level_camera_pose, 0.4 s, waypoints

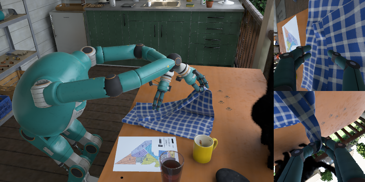R 312 591 1025, 70 70 15, 27 -45 85, 0, tips 0 -5 145, 12 5 147, -12 4 146. L 80 723 1058, -32 81 -49, 22 57 79, 44, tips 0 31 145, 12 -30 147, -12 -30 147. Camera 783, -2 50 86, 100 4 0
R578648506570570515527455585000t500500500i500500500m500500500 L520681515468581451522557579044t500500500i500500500m500500500

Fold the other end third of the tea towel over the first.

R578647507570569515526454585000t500530480i500474485m500476486 Lm500499500
